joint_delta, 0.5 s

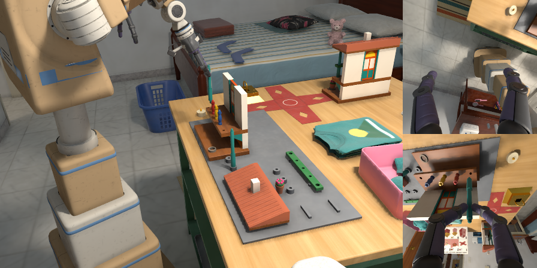R joints 108 -18 -124 70 -70 7 117, 482 -63 1022, 36 -21 -91, 50 87 0, 4, tips 0 -11 145, 0 9 146. L joints 123 44 -110 114 -83 22 -113, 358 310 1108, 0 0 -100, 0 -100 0, 126, tips 0 75 146, 0 -74 147. Torso joints 595. Base. Camera -228 -1121 1457, 47 75 -47, 82 -56 -7

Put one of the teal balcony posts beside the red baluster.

R471497488497513472508496t500506498i500490496 L500501500500500500499500 B500500500
